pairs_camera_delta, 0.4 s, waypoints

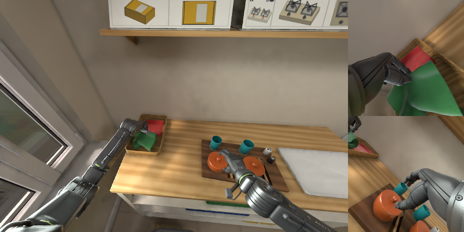R 226 208 531, -5 34 94, -9 -94 34, 52, tips 12 7 105, 20 72 105, 5 72 105, -9 34 55, -18 33 50. L -180 99 742, 1 67 74, -9 74 -67, 0, tips 12 -32 105, 20 -43 106, 4 -45 107, -9 -36 47, -18 -35 43. Base. Head 4 42. Camera 1529, 0 -74 -67

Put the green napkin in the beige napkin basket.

R: position x=+0 y=+0 z=+0 grip=-1 thumb thumb_x=+0 thumb_y=+1 thumb_z=+0 index index_x=+0 index_y=+0 index_z=+0 little little_x=+0 little_y=+0 little_z=-1 | L: position x=+4 y=-8 z=+48 rotation rx=-1.6 ry=+0.0 rz=+0.1 thumb thumb_x=+3 thumb_y=-17 thumb_z=-7 index index_x=-3 index_y=+10 index_z=-3 middle middle_x=+0 middle_y=+10 middle_z=-5 ring ring_x=+0 ring_y=+1 ring_z=+0 little little_x=+1 little_y=+1 little_z=+1 | base forward=+0 left=+0 turn_left=+0.0
